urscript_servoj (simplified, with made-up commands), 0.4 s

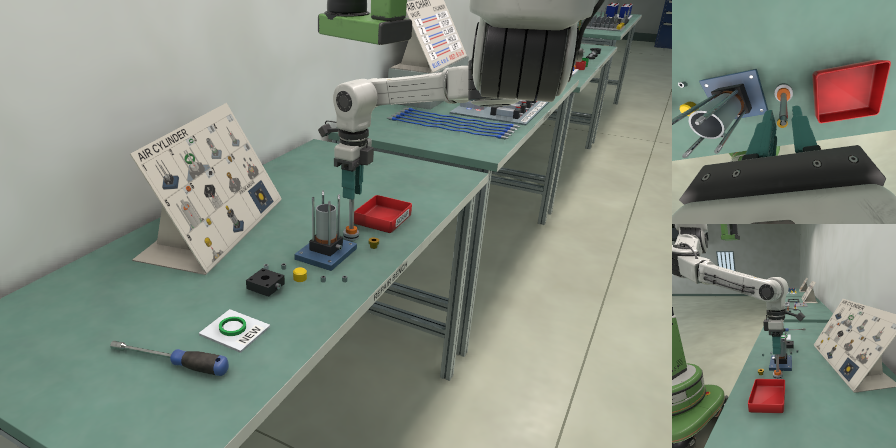R joints 60 73 -97 62 -102 76 -12, 855 -232 125, 0 0 -100, 28 -96 0, 25. Torso joints 569. Base. Camera -52 676 684, 65 -61 -45, -68 -73 1
servoj([1.0425, 1.2728, -1.6946, 1.0811, -1.7833, 1.3229, -0.2020])
rq_move(187)
set_torso([0.569])
set_base([0.000, 0.000, 0.0000])

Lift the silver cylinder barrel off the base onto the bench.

servoj([1.0705, 1.3812, -1.6603, 1.2843, -1.7313, 1.4288, -0.0525])
rq_move(103)
